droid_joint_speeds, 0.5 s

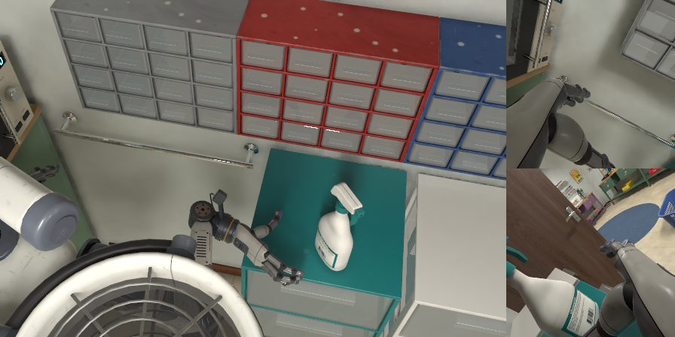R joints 7 19 -16 86 119 115 0, 357 -433 992, 43 -89 -16, -90 -44 0, 96, tips 14 -36 106, 21 130 107, 4 131 108, -13 131 105, -30 124 85. L joints -38 13 0 132 11 -18 64, 374 141 1004, 61 -65 -45, -77 -62 -16, 96, tips 15 12 123, 21 -106 124, 4 -106 125, -13 -107 122, -28 -104 102. Torso joints 688. Camera -272 -450 2070, 60 11 -79, 21 -98 2

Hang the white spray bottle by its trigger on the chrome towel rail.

[0.25, -0.10, 0.46, -0.59, -0.17, -0.62, 0.06, 0.00, 0.001, 0.010, 0.012, 0.000, -0.014, 0.012, 0.000, -0.014, 0.012, 0.000, -0.016, 0.013, 0.004, -0.013, 0.016, 0.00, 0.00, 0.00, 0.00, 0.00, 0.00, 0.00, 0.00, 0.000, 0.000, 0.000, 0.000, 0.000, 0.000, 0.000, 0.000, 0.000, 0.000, 0.000, 0.000, 0.000, 0.000, 0.000, 0.001]
